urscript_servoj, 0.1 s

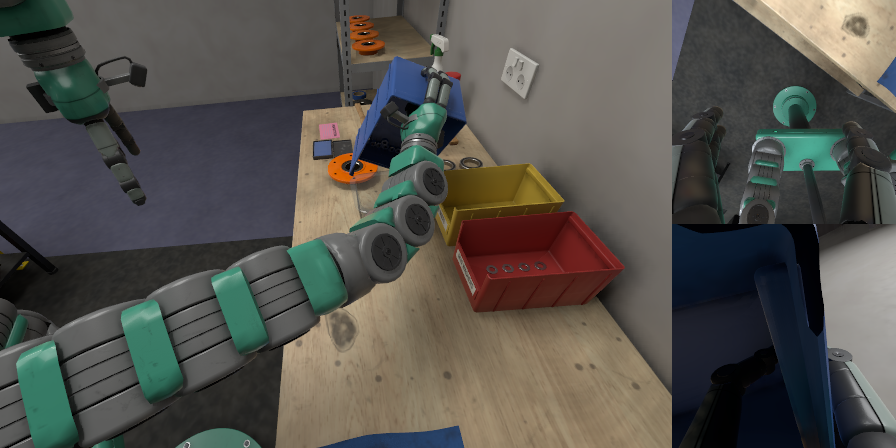R joints -49 18 32 9 101 18 -96, 939 23 1263, 72 58 39, 11 -64 76, 0, tips 0 -7 144, 12 5 146, -12 8 147. L joints -13 0 0 17 0 37 99, 417 130 1251, 0 0 -100, -6 -100 0, 126, tips 0 75 145, 12 -74 147, -12 -74 147. Camera 458 -369 1484, 38 61 -70, 81 -59 -8
servoj([-0.8524, 0.3123, 0.5515, 0.1535, 1.7542, 0.3100, -1.6729]) # right
rq_move(255) # right
set_thumb([0.000, -0.007, 0.144]) # right
set_index([0.012, 0.005, 0.146]) # right
set_middle([-0.012, 0.008, 0.147]) # right
servoj([-0.2207, 0.0030, -0.0020, 0.2926, 0.0045, 0.6540, 1.7349]) # left
rq_move(0) # left
set_thumb([0.000, 0.075, 0.145]) # left
set_index([0.012, -0.074, 0.147]) # left
set_middle([-0.012, -0.074, 0.147]) # left

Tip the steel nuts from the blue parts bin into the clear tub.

servoj([-0.8283, 0.3113, 0.5397, 0.1639, 1.8002, 0.3152, -1.7121]) # right
rq_move(254) # right
set_thumb([0.000, 0.021, 0.126]) # right
set_index([0.012, -0.014, 0.136]) # right
set_middle([-0.012, -0.021, 0.128]) # right
